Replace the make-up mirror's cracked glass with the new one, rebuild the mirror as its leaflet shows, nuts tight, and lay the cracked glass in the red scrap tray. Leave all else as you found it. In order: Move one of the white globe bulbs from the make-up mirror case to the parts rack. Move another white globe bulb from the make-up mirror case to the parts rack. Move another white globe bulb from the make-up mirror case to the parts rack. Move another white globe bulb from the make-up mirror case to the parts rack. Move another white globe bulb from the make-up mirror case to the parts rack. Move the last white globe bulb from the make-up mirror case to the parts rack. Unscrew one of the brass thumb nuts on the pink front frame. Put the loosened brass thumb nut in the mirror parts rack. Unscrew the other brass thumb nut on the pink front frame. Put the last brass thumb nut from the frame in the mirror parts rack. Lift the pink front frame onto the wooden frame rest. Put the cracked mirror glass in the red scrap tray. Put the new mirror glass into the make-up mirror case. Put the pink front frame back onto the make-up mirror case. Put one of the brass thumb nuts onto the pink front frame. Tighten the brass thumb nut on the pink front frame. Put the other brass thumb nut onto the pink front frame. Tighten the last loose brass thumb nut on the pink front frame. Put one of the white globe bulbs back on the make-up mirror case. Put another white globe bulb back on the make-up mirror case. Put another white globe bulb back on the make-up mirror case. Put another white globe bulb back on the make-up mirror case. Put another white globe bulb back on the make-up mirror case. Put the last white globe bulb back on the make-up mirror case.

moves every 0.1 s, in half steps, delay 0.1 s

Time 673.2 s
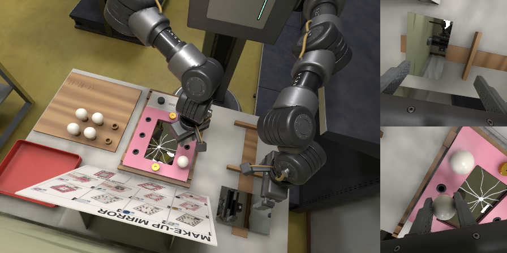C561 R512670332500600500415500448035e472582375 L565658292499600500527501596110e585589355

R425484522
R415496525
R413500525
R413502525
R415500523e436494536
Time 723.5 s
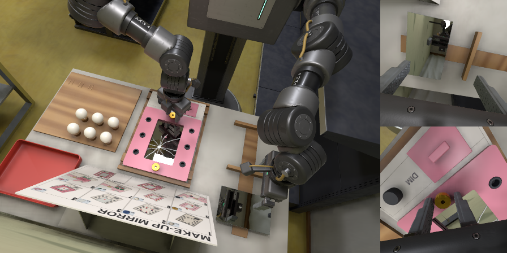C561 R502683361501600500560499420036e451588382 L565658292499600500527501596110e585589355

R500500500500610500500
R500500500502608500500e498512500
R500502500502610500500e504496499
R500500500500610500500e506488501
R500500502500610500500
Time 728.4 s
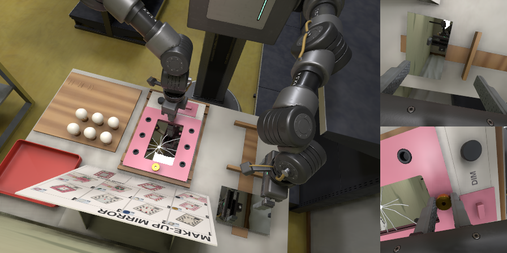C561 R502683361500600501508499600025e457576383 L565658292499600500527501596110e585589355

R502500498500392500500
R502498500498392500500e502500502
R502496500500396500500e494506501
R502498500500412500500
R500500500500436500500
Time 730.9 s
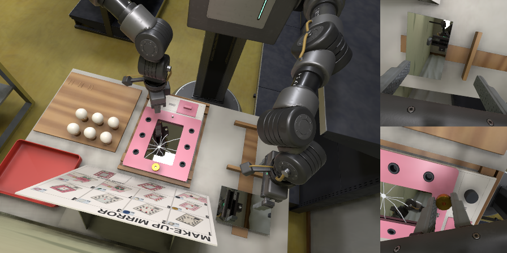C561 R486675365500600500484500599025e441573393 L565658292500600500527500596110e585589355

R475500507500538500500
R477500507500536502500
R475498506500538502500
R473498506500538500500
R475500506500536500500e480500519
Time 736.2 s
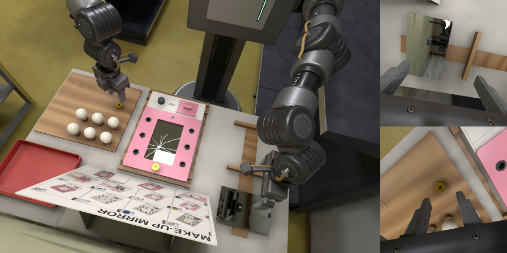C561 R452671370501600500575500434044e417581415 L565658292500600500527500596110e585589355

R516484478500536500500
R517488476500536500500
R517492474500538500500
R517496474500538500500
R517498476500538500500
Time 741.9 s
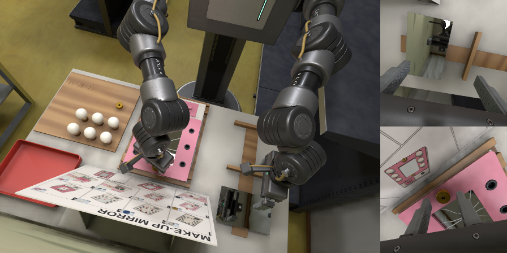C561 R489680311500600500421500562044e480599371 L565658292500600500527500596110e585589355

R500520500500512500500
R500518500500510500500
R502510500
hold
hold
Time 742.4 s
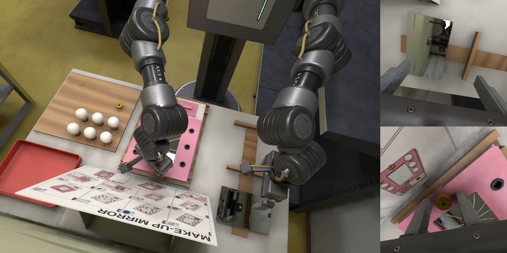C561 R489684311500600500426500567044e481602371 L565658292500600500527500596110e585589355

hold
R498500500500500500460
R500500500500500500460
R500500500500500500460
R500500500500500500468
R500500500
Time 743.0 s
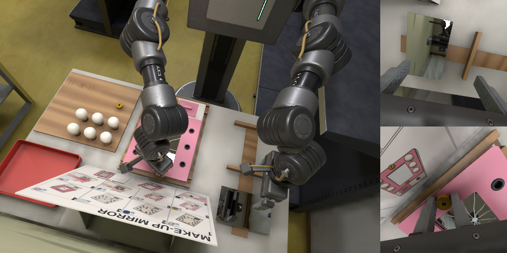C561 R489684311500600500426500567025e481602371 L565658292500600500527500596110e585589355

hold
hold
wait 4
R500500500498478500500
R500500500498452500500
R500500500500424500500e497478503
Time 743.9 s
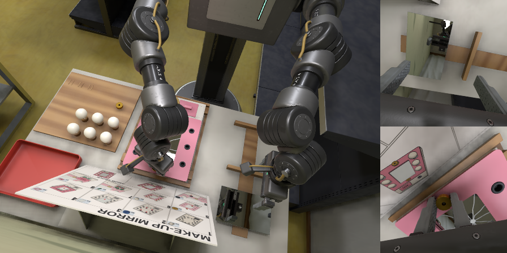C561 R489684311500600500416500554025e480601371 L565658292499600500527500596110e585589355

R500500500500402500500
R500498500500392500500
R498498500500392500500e500490500
R498498500500390500500e502500500
R500498500500392500500e500502500
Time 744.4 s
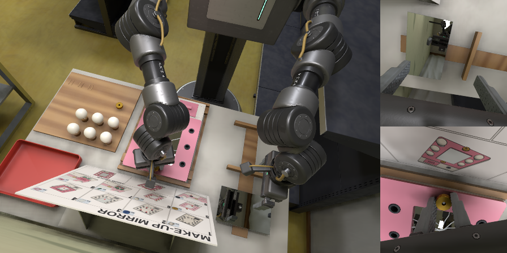C561 R490684311500600500408500461025e480597371 L565658292499600500527501596110e585589355

R498498500500392500500e500502500
R498500500500392500500
R498500498500390500500e500496500
R498498498500392500500e498504500
R498498498500392500500e498502498 Le502494500
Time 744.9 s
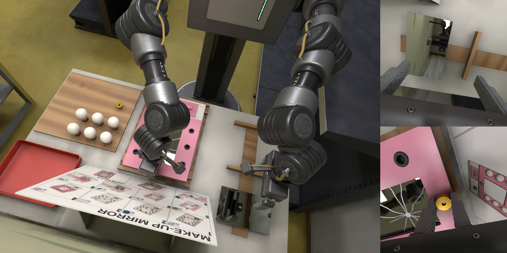C561 R490684312500600500486500401025e480596371 L565658292499600500527501596110e585590355

R497498497500394500500e500500498
R495498497500392500500e500502500
R495498497498390500500e500502500
R497498495498392500500
R497498495498392500500e502496500
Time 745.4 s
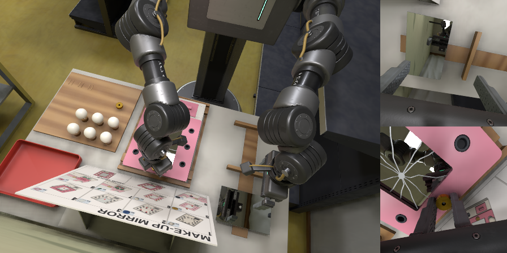C561 R490684312501600501577500436025e480596371 L565658292499600499527501596110e586588355

R497500495498390500500e500504500
R499500494498394500500e496502501
R499500494498394498500e498500500
R499500494498392498500e498500500
R499500494498390498500e498502500
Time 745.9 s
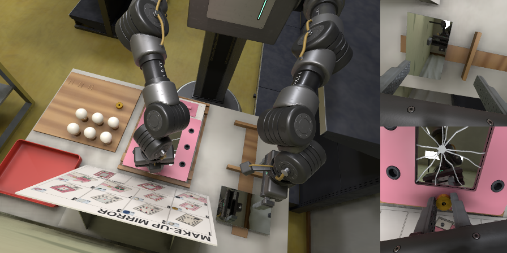C561 R489684312500600501595500533025e480596371 L565658292499600499527501596110e586588355

R499500494498392498500e498502500
R501500496500392498500e496498501
R501500496500392498500e498498502
R501500496500390498500e500502502
R501500496500394498500
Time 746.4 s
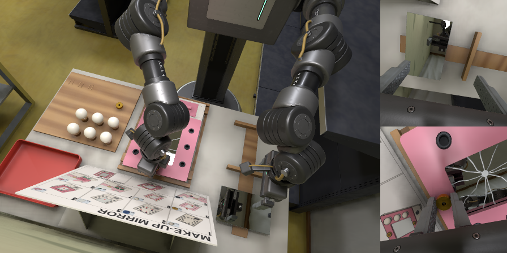C561 R489684312499600500522500598025e480596372 L565658292499600500527501596110e585589355

R501500496500414500500e502492500
R502500498500438500500
R502500498500466500500
hold
hold
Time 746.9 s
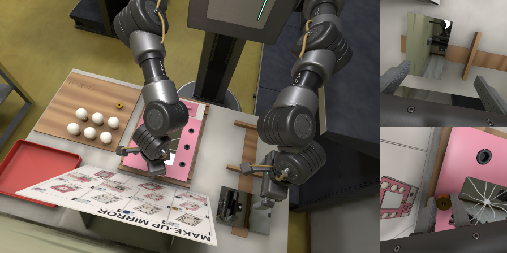C561 R489684311500600500473500596025e480594372 L565658292500600500527501596110e585589355

R502500498500500500514
R502500498500502500511
R502500498500502500500
R502500500
hold
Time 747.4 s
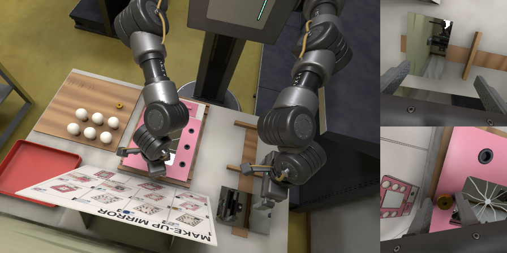C561 R489684311500600500473500596039e480594372 L565658292499600500527500596110e586589355

hold
hold
hold
hold
R500500500500522500500
R500500500500548500500
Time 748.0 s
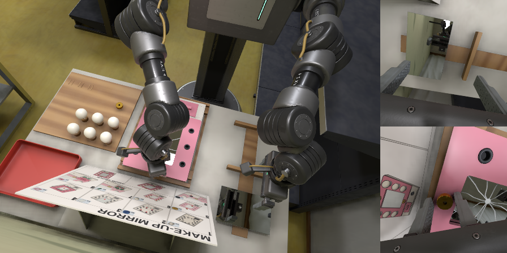C561 R489684311500600500476500597036e480595371 L565658292499600500527500596110e586589355

R500500500500576500500
R500500500500598500500
R500500502500606500500
R500500502500608500500
R500500502500608500500e500512500
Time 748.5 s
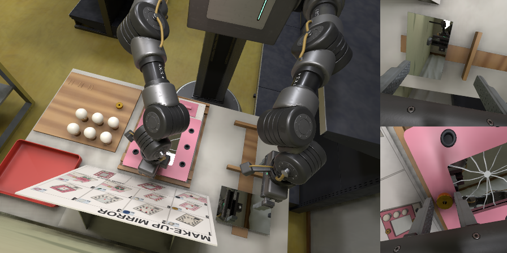C561 R489684311500600500555500584036e480600371 L565658292499600500527500596110e586589355

R500500502500606500500
R500498500500606500500e500500500
R500500500500608500500e502494500
R502500500500608500500e502496500
R502500500500608500500
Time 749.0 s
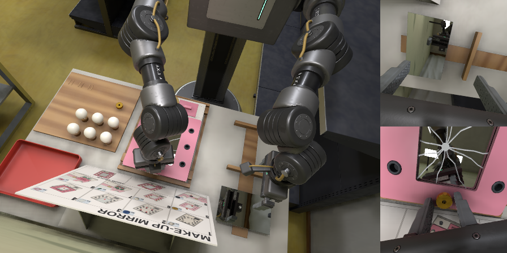C561 R489684311500600500600500497036e480600371 L565658292500600500527501596110e586588355

R500500500500608500500e500502500
R498500500500608500500e496494501
R498500502500608500500e498496500
R500500502500608500500e500502500 Le498506502
R500498500500610500500e500500502
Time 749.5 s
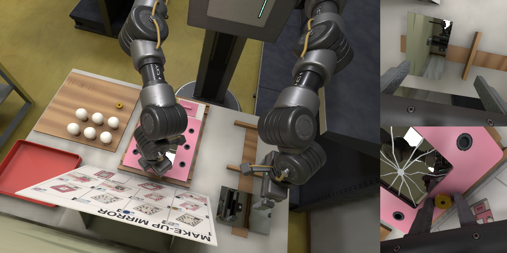C561 R489684311501600500550499413036e480601371 L565658292500600500527500596110e586588354

R500500502502608500500e500500500
R500498500500608500500e502498500
R502500502500608500500e504504499
R502498500500608500500e502498500
R500502500500608500500e502500502
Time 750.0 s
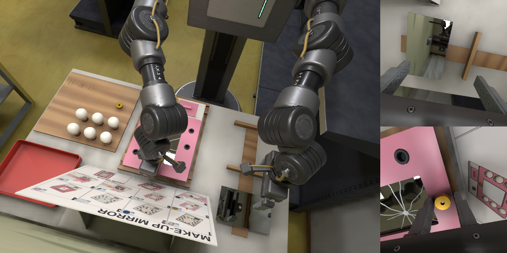C561 R489684311500600499452500413036e481601371 L565658292500600500527500596110e585588354

R500500500500608500500e500498500
R500498500500608500500e500498500
R500502502502608500500e498504500
R500498500500610500500e498498500 Le500502502
R500496500500608500500
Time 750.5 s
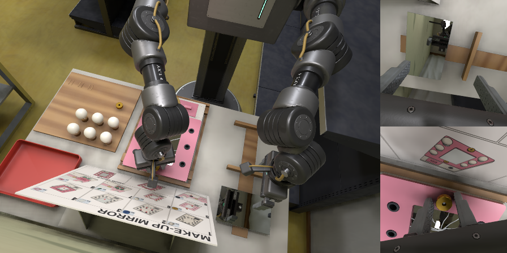C561 R490684311500600500400500495036e481601371 L565659292500600500527501596110e585589355

R500498500500606500500
R501504504500586500500e502514500
R500500500500560500500
R498500500500532500500
hold
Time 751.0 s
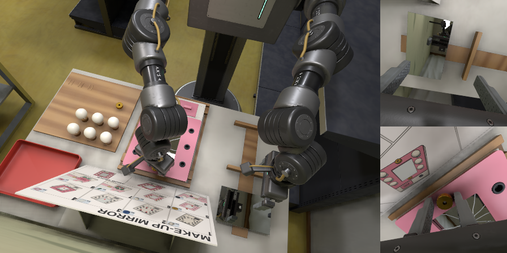C561 R490684311500600500425500566036e482603370 L565658292500600500527500596110e586588355

hold
R500498500500500500500
hold
R500500500500500500464
hold
hold
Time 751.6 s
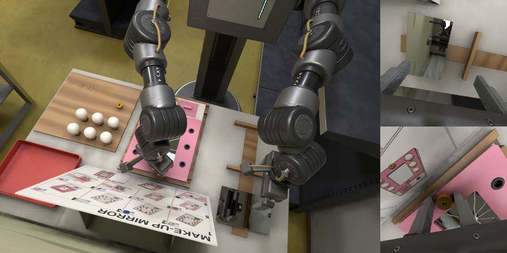C561 R489684311500600500427500568026e482603370 L565658292500600500527500596110e586588355

R502500500
hold
hold
R502500500500476500500e492490502
R502500500500450500500
R502500500500424500500
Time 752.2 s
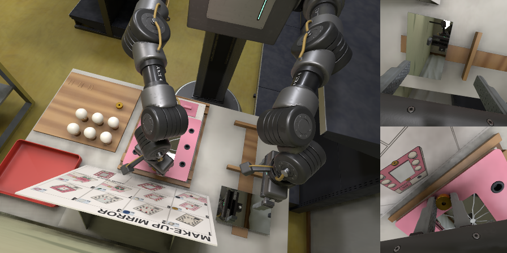C561 R489684311499600500416499554025e481602371 L565658292500600500527500596110e585590355

R502500500500402500500
R500500500500392500500
R500500500500390500500
R500500500500392500500
R500500500500392500500
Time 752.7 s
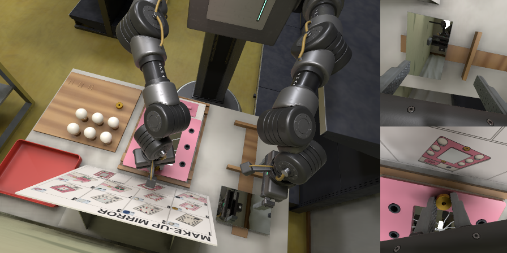C561 R490684311500600500408500461025e480597371 L565658292499600500527501596110e585589355

R500500500500390500500e500496498
R498500500500392500500e500506498
R498500500500392500500e502504498
R498500498500390500500e502502500 Le498504500
R498500498500392500500e502500502
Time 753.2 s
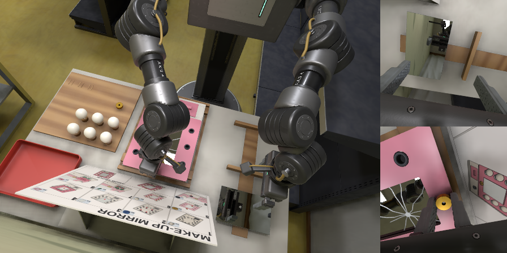C561 R490684312500600500485500401025e480596371 L565658292499600499527501596110e586588354

R498500498500390500500e502500502
R498500498500392500500e500498500
R498500498500392500500e504502499
R497500497500392500500e504502499
R497500497500392500500e502502502
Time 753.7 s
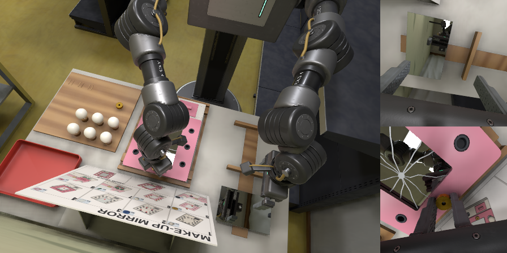C561 R490684312501600500577500436025e480596371 L565658292499600500527501596110e585588354

R497500497498392500500e500502502
R499500496498390500500e502500500
R499500496498390500500e502496500
R499500496498392500500e500498502
R499500496498392500500e498500500
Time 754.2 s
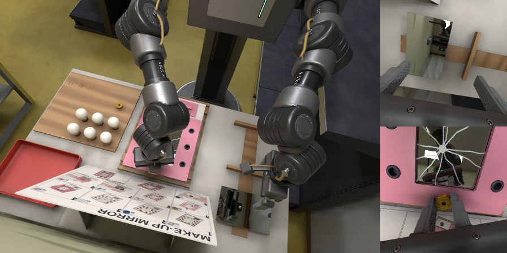C561 R489684312500600501595500533025e480596371 L565658292499600500527501596110e585589355

R501500496498392500500e500500500
R501500496498392500500e500500500
R501500496500390498500e500502500
R501500496500392498500e498498500
R501500496500394500500
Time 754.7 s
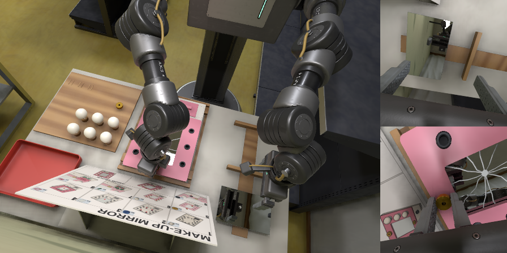C561 R489684312500600501522500598025e480596371 L565658292499600500527501596110e585589355

R502500498500414500500
R502500498500438500500
R502500500500468500500
R502500500500490500500
hold
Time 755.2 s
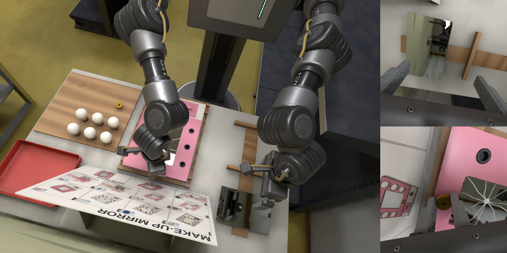C561 R489684311499600500474499596025e480593372 L565658292500600500527501596110e585589355

hold
R502500500500500498514
R502500500500500498511
hold
hold
hold
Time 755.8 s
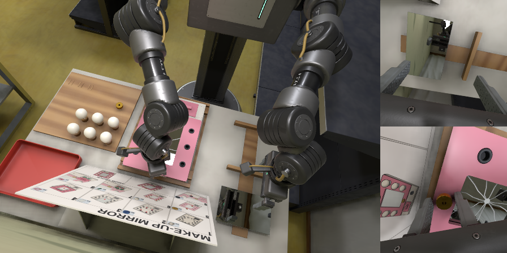C561 R490684311500600500473500596036e480593372 L565658292499600500527500596110e585589355

hold
hold
hold
R500500500500522500500
R500500500500550500500
R500500500500578500500
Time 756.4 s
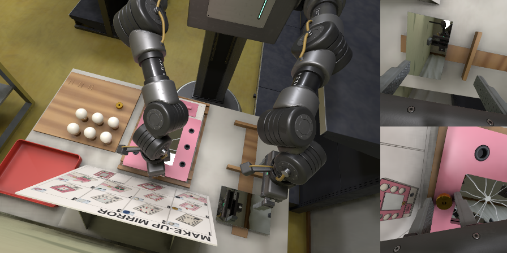C561 R490684311500600500491500600036e480594372 L565658292499600500527501596110e585589355

R500498500500596500500
R500498500500606502500
R500500500500608502500
R502500500500610500500
R500500500500606500500e504512499
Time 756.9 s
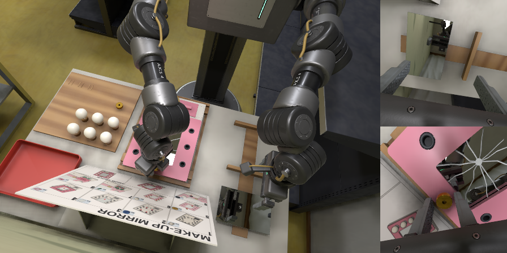C561 R490684311500600500577500563036e480600371 L565658292499600500527501596110e585589355

R498500500500608500500e502502500
R500500500500608500500e502500500
R500500500500608500500e502502500
R502500500500610500500e500502500
R500498498500610500500e498498500
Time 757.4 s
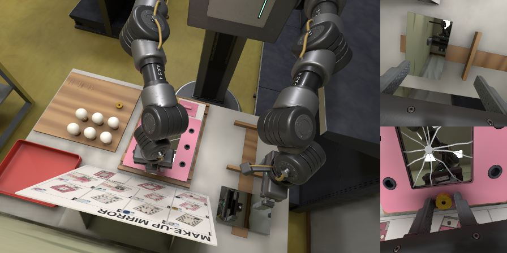C561 R489684311500600500594500467036e481600371 L565658292499600500527501596110e585589355

R500500500500608500500e500500500
R500498502500608500500e502500500
R500498502500608500500e502498500
R500502502500608500500e500500500
R500502500500608500500e498500500 Le498506502
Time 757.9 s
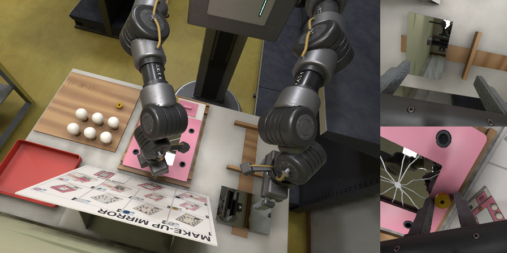C561 R489684311501600500522500402036e481600371 L565658292499600500527501596110e586588354

R498500500500608500500e498500500
R500500502500608500500e498500500
R500498502500610500500e498496500
R501502504502608500500e500504500
R500498498500608500500e502500500
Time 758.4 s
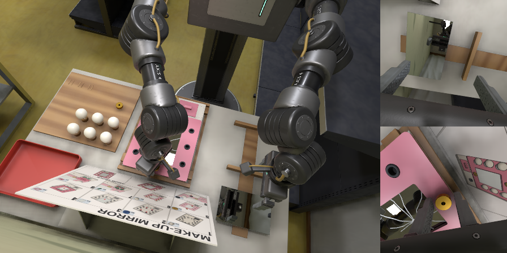C561 R489684311500600500428500431036e480600371 L565658292499600500527501596110e585589354

R500498500500608500500e502500500
R500496500500608500500e500496500
R501502504500608500500e498502500
R502500502500608500500e500502500
R500498498500606500500
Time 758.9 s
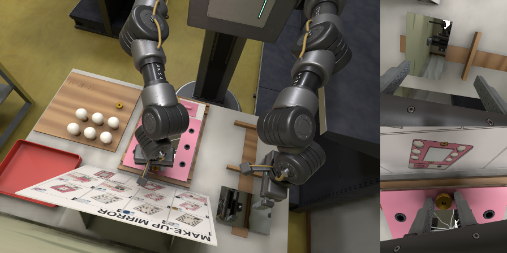C561 R490683311500600500403500526036e481600371 L565658292499600500527501596110e585588355

R500502500500586500500
R500498500500562500500
R500500502500532500500
hold
R500500500
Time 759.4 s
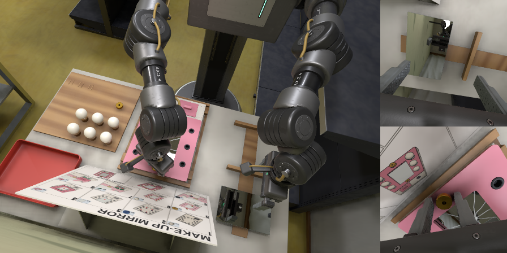C561 R490684311499600500427500568036e482603370 L565658292500600500527500596110e585588354

hold
hold
R500498500500500500464
hold
hold
hold
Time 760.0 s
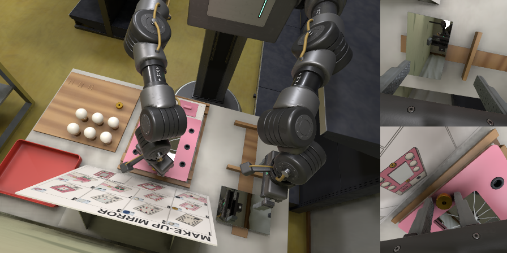C561 R490684311499600500426499568026e482603370 L565658292500600500527501596110e585588354

hold
hold
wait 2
R502500500500478500500e492490502
R502500498500450500500
R500500498500424500500
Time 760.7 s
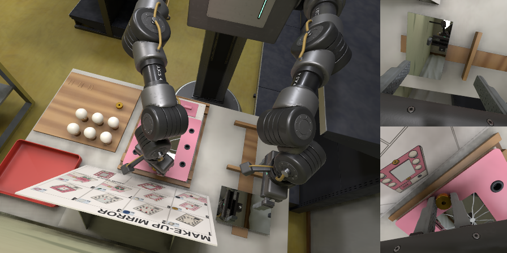C561 R490684311499600500416499554025e482601371 L565658292500600500527500596110e585589355

R500500498500404498500
R500500498500392500500
R500500498500390500500
R500500498500392500500
R500500498500392500500e496486501
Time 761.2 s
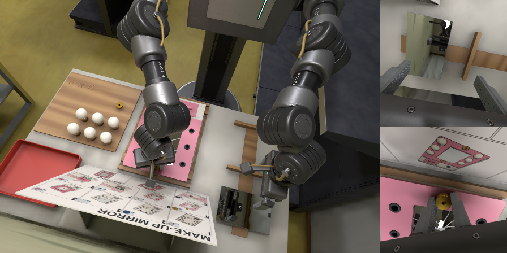C561 R490684312500600500408500461025e480596371 L565658292499600500527501596110e585589355

R500500498500390500500e496494499
R500500498500390500500e498500498
R500500498500390500500e498502498
R500500498500392500500e498502498
R498500498500390500500e500502500
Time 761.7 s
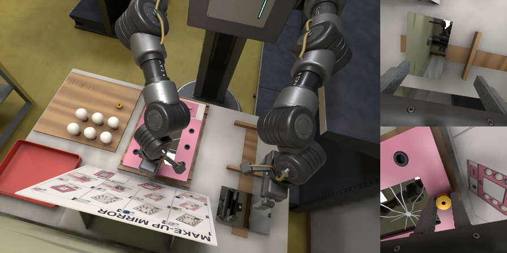C561 R490684312500600500485500401025e480596371 L565658292500600500527501596110e585589355

R498500498500390500500
R498500498500392500500e500500500
R500500498500392500500
R500500498500392500500e502504500
R497500497500390500500
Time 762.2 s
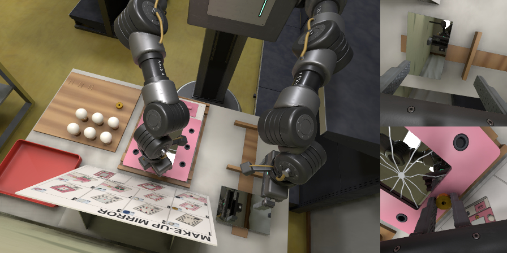C561 R489683312500600500577500436025e480595371 L565658292499600500527501596110e585588354

R497500497500392500500e502504500
R499500496500392500500e502506500
R499500496500392500500e500500500
R499500496498390500500e500496500
R500500498498390500500e498498498
